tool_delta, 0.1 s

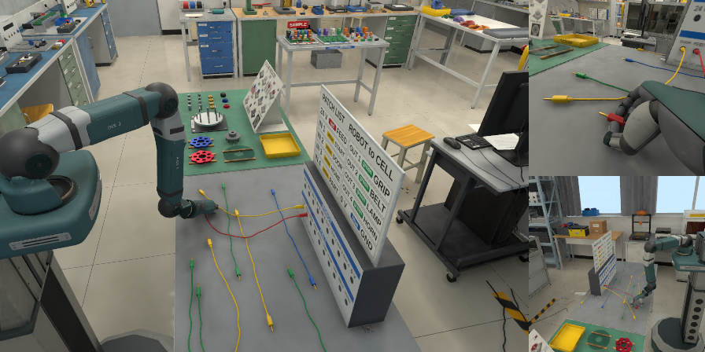R -224 892 999, -14 82 55, 97 0 25, 4, tips 18 33 106, 18 61 108, 6 43 74. Base. Camera 889, 1 58 81, 100 -1 0

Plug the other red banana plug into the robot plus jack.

R499500500500500500497t500501500i501495500m500500500 B500500500
